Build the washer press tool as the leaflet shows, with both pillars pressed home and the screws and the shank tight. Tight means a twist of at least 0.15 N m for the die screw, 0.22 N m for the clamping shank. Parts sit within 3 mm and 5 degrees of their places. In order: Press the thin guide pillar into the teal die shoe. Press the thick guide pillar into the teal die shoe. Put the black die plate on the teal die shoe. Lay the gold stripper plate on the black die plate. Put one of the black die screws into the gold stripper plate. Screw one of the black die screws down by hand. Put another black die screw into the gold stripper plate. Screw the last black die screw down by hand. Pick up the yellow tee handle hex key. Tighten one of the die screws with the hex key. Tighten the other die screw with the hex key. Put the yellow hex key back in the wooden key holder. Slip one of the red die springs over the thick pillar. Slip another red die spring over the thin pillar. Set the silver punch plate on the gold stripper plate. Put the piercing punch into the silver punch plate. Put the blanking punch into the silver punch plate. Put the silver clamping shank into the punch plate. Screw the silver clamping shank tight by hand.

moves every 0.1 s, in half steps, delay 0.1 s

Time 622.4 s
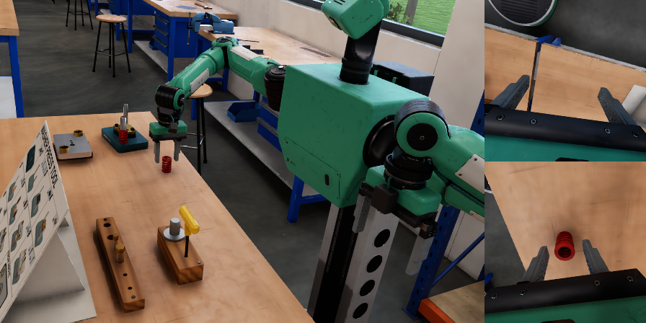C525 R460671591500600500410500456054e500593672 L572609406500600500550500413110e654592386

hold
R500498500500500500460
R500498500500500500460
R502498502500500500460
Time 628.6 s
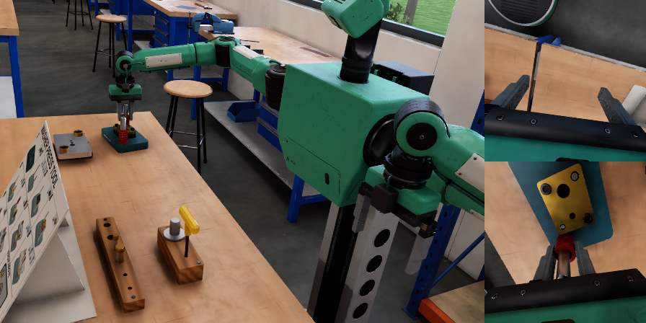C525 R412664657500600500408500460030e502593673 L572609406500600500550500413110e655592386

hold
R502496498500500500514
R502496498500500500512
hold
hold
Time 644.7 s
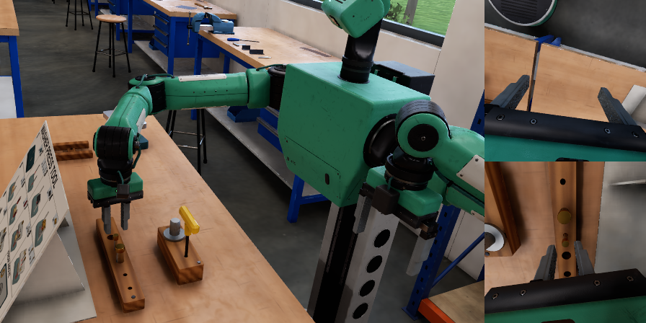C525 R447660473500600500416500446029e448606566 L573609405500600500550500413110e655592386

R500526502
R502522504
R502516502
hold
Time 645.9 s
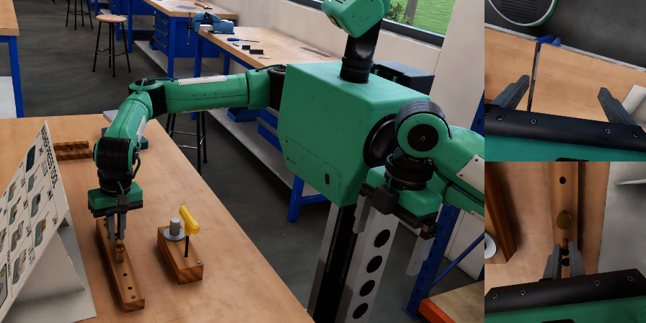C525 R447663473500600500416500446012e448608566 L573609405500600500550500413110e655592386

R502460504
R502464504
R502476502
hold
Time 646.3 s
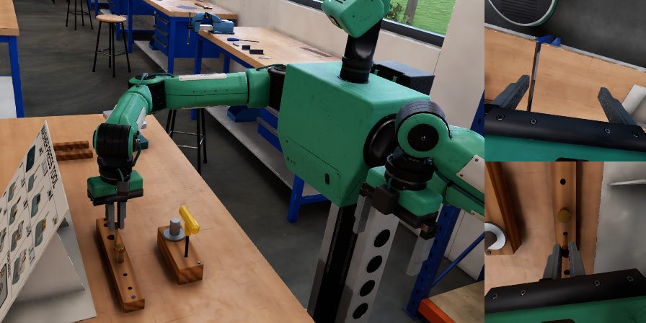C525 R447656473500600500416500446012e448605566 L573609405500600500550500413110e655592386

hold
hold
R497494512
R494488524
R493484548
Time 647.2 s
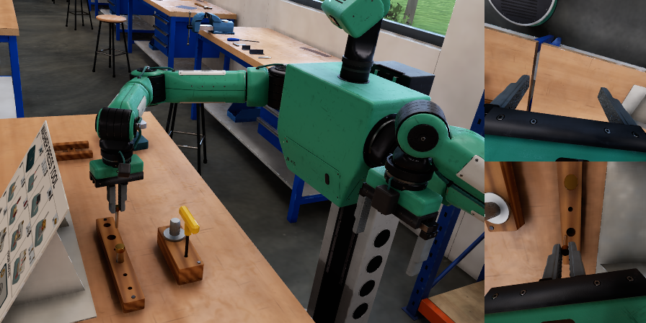C525 R443651494500600500416500446012e446603587 L573609406500600500550500413110e655592386

R480474613
R476478613
R474482614
R476482617500502500500
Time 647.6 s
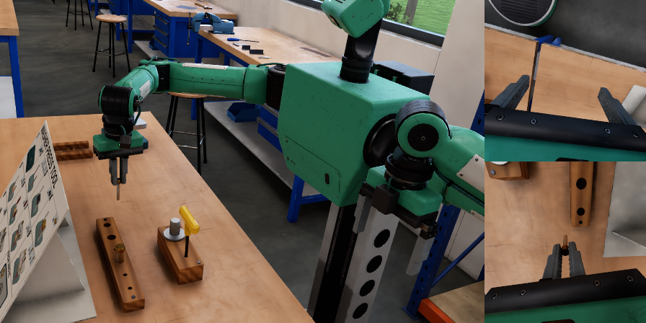C525 R437646518500600500416500446012e450601611 L573609405500600500550500413110e655592386

R480484617
R480484617
R480482615
R480482613
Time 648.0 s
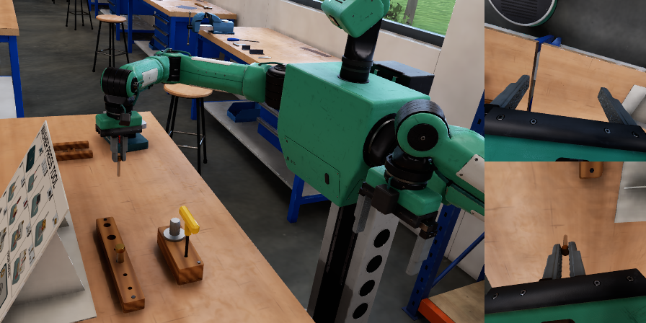C525 R433643541500600499416499446012e459599633 L573609406500600500550500413110e655592386

R482484615
R480484613
R478480613
R478478611502502500500
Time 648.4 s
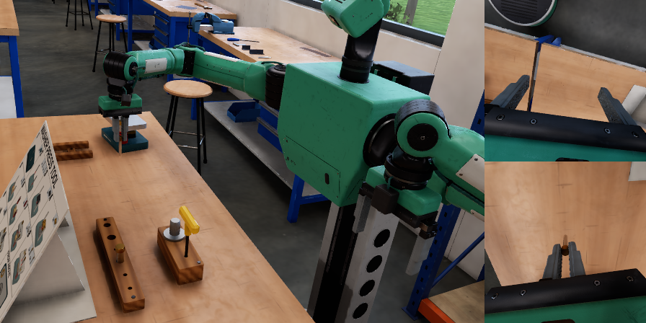C525 R427639569500600499416500446012e472597650 L573609406500600500550500413110e655592386

R480476609
R480480609
R478482611
R480482613
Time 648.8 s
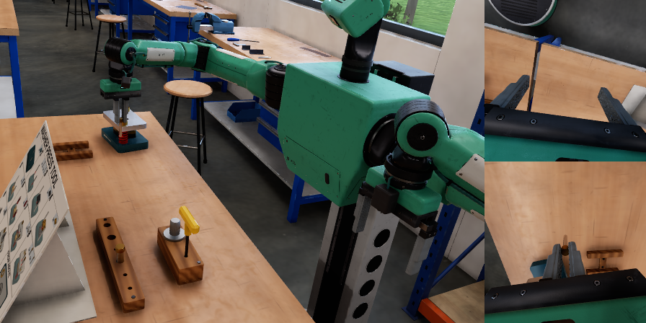C525 R423636590500600500415500447012e484595662 L572609406500600500550500413110e655592386

R484480611
R484482611
R482484609e536502523
R482488607e531504518
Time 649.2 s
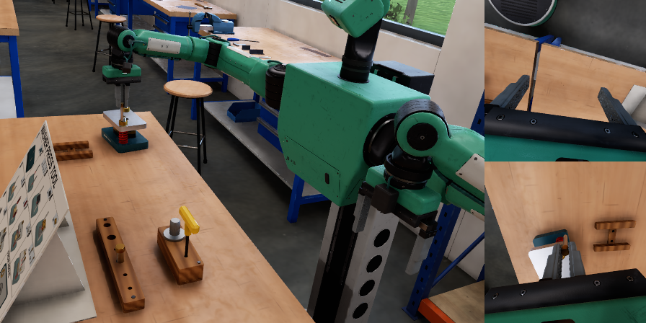C525 R418632615500600500415500447012e494594669 L572609406500600500550500413110e655592386

R481490603e525502514
R481498597e519498511
R484510585e516498507
R490526561502502500500e510500505 Le498498500
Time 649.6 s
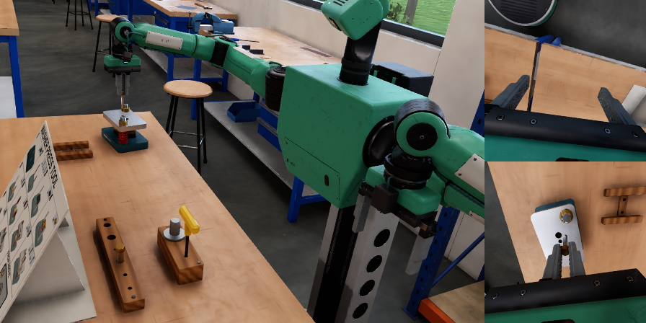C525 R414631637500600500415500447012e499594671 L572609406500600500550500413110e654593386

R494536534e506502504
R497532514
R502522504
hold
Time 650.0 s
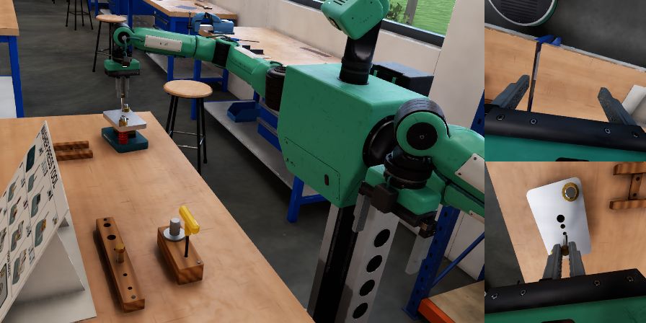C525 R412639644500600500415500448012e500594672 L572609406500600500550500413110e654593386

R504500500
hold
hold
hold
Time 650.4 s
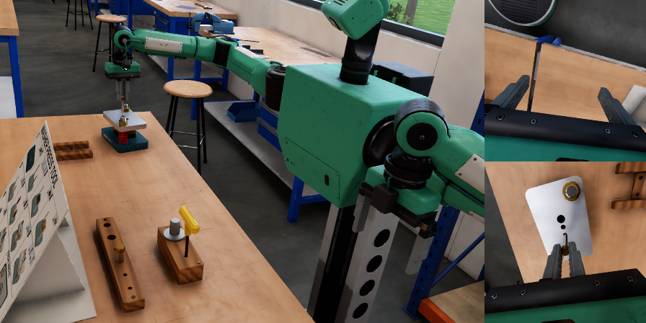C525 R412639644500600500415500448012e500594672 L572609406500600500550500413110e654593386

hold
R504496498
R504496496
hold
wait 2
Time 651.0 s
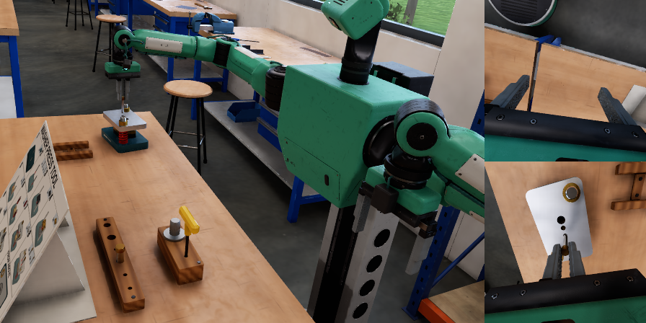C525 R413639644500600500415500448012e500594672 L572609406500600500550500413110e654593386

R502502502
R500506504
R500508506
R502508504
hold
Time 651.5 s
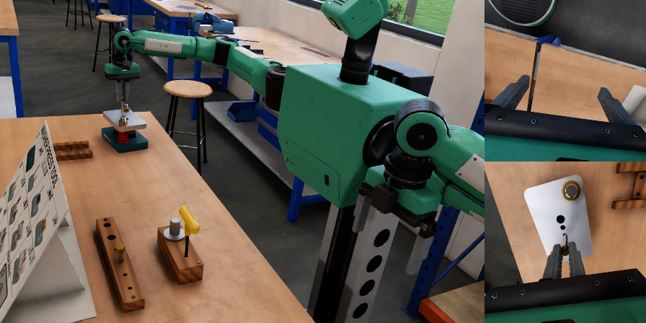C525 R412641644500600500415500448012e501594672 L572609406500600500550500413110e654593386

hold
hold
R500504498
R500510500
R500516500
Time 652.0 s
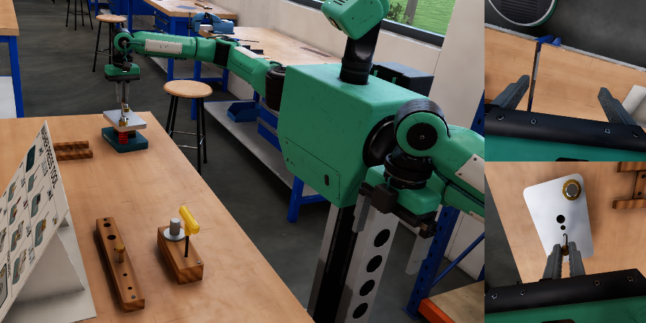C525 R412642644500600500415500448012e500594672 L572609406500600500550500413110e654593386

R500522502
R500528502
R500530502
R500532502500500502500
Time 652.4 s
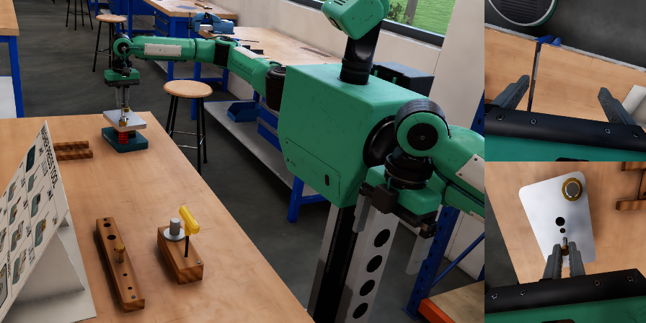C525 R412649645501600500415501448012e500594672 L572609406500600500550500413110e654593386

R500534504
R500526504
R500518504
hold
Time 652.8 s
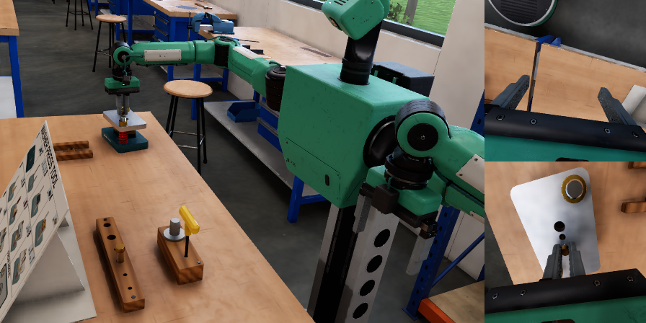C525 R412654645501600500415501448012e500594672 L573609406500600500550500413110e654593386

hold
R498502504500500502515
R498502504500500502513
hold
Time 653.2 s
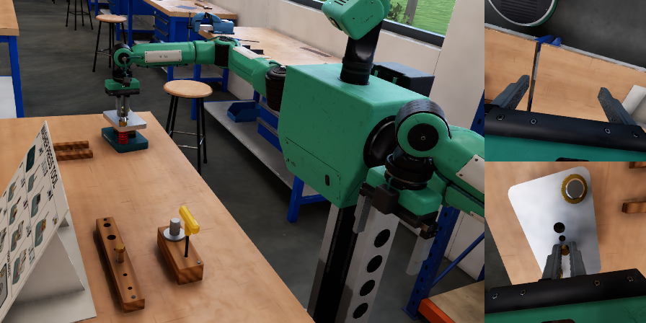C525 R412655645500600500415499447027e500594672 L573609406500600500550500413110e654593386

hold
R502500504
R502490504
R502476502
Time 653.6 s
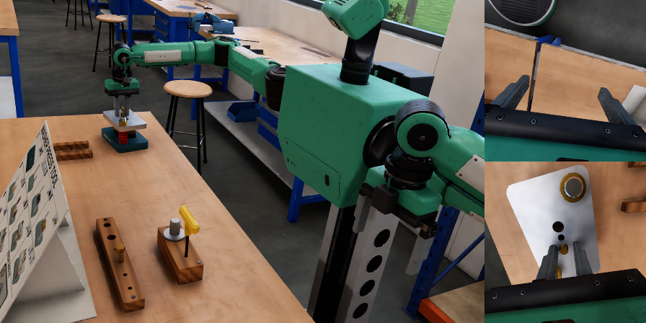C525 R411654645500600500415500448025e501594672 L572609406500600500550500413110e654593386

R504450494500500500500
R505428482
R511424459
R517434435500500500512
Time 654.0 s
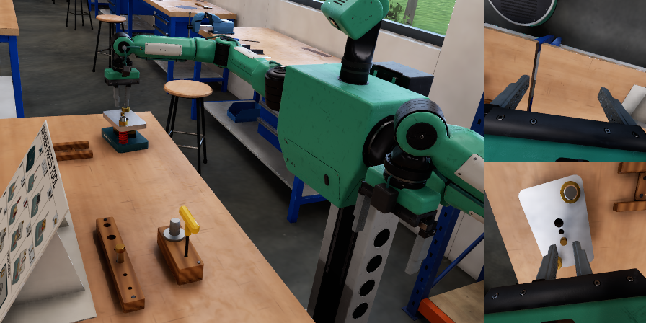C525 R413641641500600500415500448025e500593672 L572609406500600500550500413110e654593386

R520456411
R523478397
R526494392500498500500
R526504388
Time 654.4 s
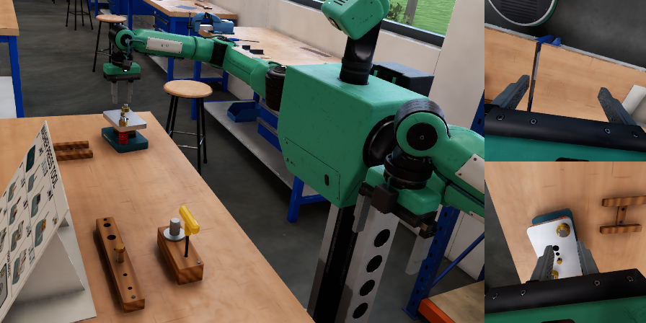C525 R418635616499600500415499447037e495594669 L572609406500600500550500413110e654593386

R528506384
R528506384e450504466
R526506388e447498462 Le502496500
R526506394
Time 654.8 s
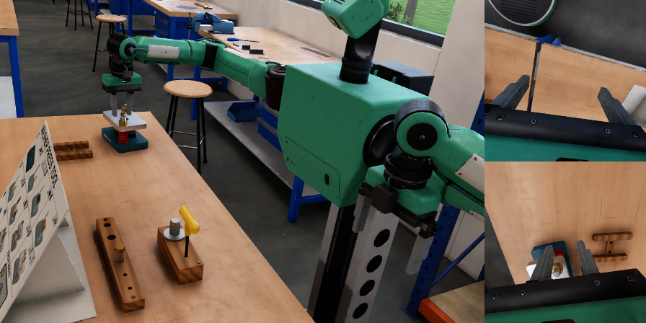C525 R423637594500600500415500447037e485595662 L572609406500600500550500413110e655592386

R527508396498498500500
R530512392
R526508390
R526504388500498500500e437502431
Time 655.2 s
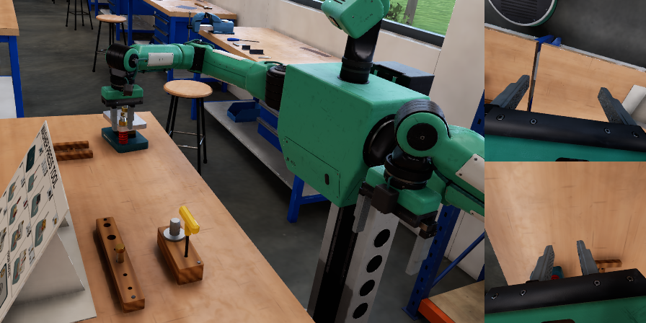C525 R429639570500600500416500446037e472597651 L572609406500600500550500413110e655592386

R524508387e437500425
R522512389
R522510389
R524508391
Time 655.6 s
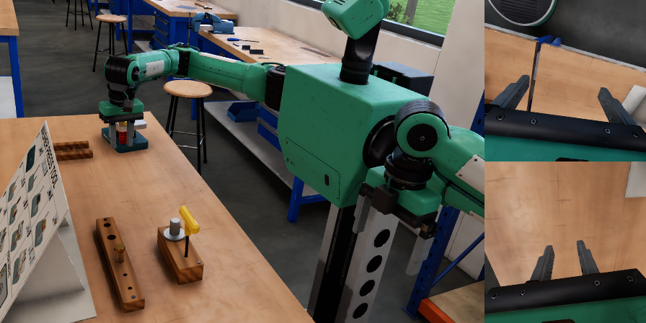C525 R433642544500600501416500446037e459598633 L572609406500600500550500413110e655592386

R524510389
R524510385498498500500
R526508386e463502397
R526506394
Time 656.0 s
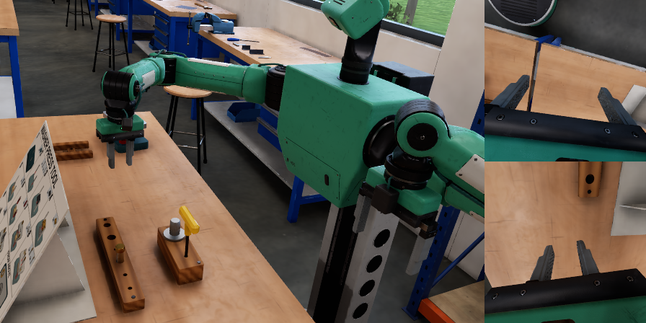C525 R439644516500600500416500445037e450599611 L572609405500600500550500413110e655592386

R526506392
R528510390500498500500
R528510388
R528512388
